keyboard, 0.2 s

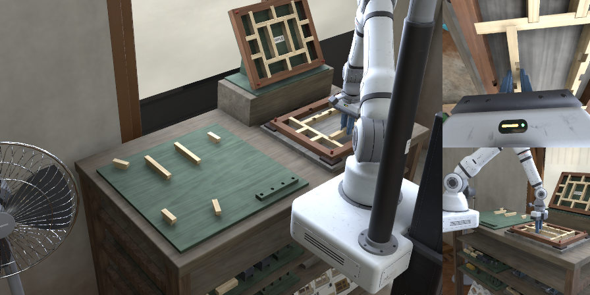R 461 943 1585, 2 100 1, -63 1 78, 15. Camera 996, 1 54 84, 100 -1 0

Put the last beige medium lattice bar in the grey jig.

> f2 x15
